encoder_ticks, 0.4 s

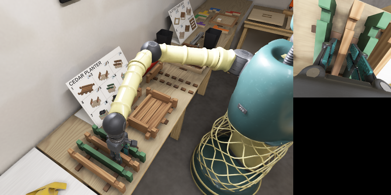R joints 100 23 80 79 101 86 -71, 862 -27 59, 0 0 -100, 81 59 0, 39. Torso joints 530. Camera 915 410 854, -27 -65 -71, -92 38 0
3190,2315,2953,2950,3192,3024,1236,39,530

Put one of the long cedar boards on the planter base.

3188,2316,2951,2952,3190,3020,1237,0,530
